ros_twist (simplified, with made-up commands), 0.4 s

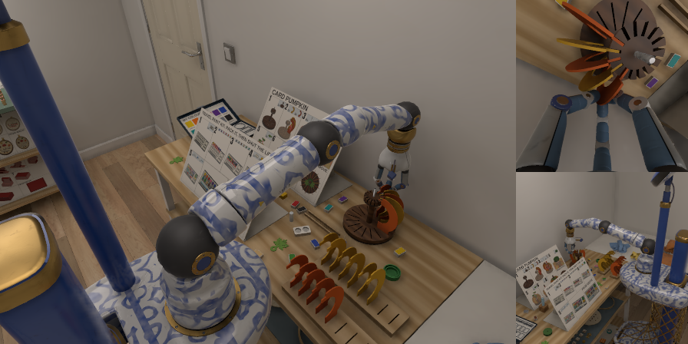R 715 20 118, 1 2 -100, -1 100 2, 5, tips 0 -12 146, 7 6 145, -8 6 145. Base. Camera -58 -426 821, 44 67 -60, 80 -59 -6

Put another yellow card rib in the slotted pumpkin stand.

twist: {linear: {x: 0.000, y: 0.000, z: 0.000}, angular: {x: 0.00, y: 0.00, z: 0.00}}
gripper: {position: 0.007}
thumb: {thumb_x: 0.000, thumb_y: -0.004, thumb_z: 0.000}
index: {index_x: 0.006, index_y: 0.002, index_z: 0.001}
middle: {middle_x: 0.000, middle_y: 0.000, middle_z: 0.000}
cmd_vel: {linear: {x: 0.000, y: 0.000}, angular: {z: 0.000}}
